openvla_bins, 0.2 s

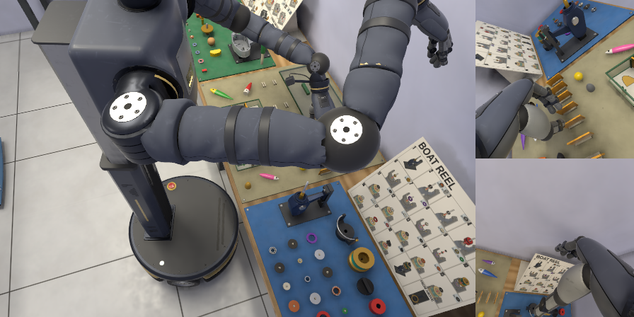R 358 -222 690, -3 53 85, 100 2 2, 96, tips 15 -12 123, 21 106 124, 4 106 125, -13 107 122, -28 104 102. L 270 -109 1147, -2 53 85, -30 -81 50, 15, tips 15 -32 124, 23 -62 126, 7 -62 125, -10 -40 66, -21 -39 59. Base. Camera 1764, 3 -53 -85

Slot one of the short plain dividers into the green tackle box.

128 128 128 128 128 128 255 128 128 128 128 128 128 128 128 128 128 128 128 128 128 128 127 133 138 129 126 128 17 128 122 126 128 130 127 127 130 127 128 128 126 128 128 128 128 128 128
